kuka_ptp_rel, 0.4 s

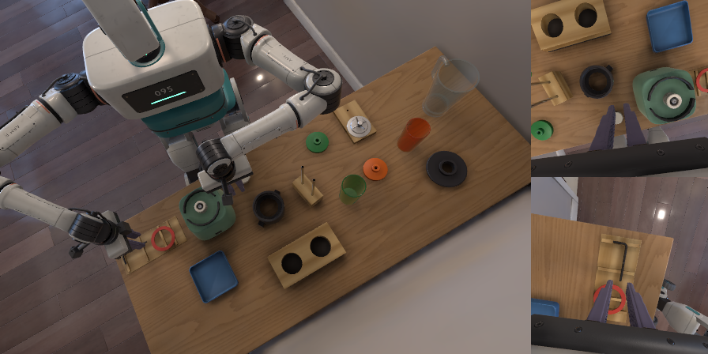R joints 115 54 -125 109 -81 72 127, 434 -276 73, 0 0 -100, -98 -22 -1, 28. L joints 100 29 -86 106 -79 96 -98, 410 90 173, 0 0 -100, 8 -100 0, 18. Torso joints 284. Base. Camera 712 188 1067, -33 -1 -95, 30 95 -11

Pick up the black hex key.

R: PTP_REL {A1 -1.21, A2 0.07, A3 -0.46, A4 -0.09, A5 -1.07, A6 -1.21, A7 0.65}
